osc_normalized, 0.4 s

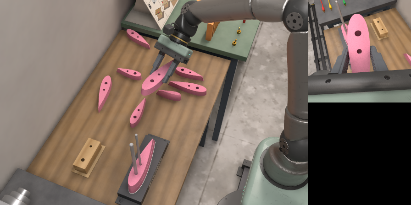R 507 -57 1085, 21 73 -65, 96 -27 1, 40. Base. Camera 221 639 1985, 24 -53 -81, -92 -38 -2

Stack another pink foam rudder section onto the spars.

[-0.035, 0.449, 0.037, 0.018, 0.004, 0.270, 0.45, 0.000, 0.000, 0.000]
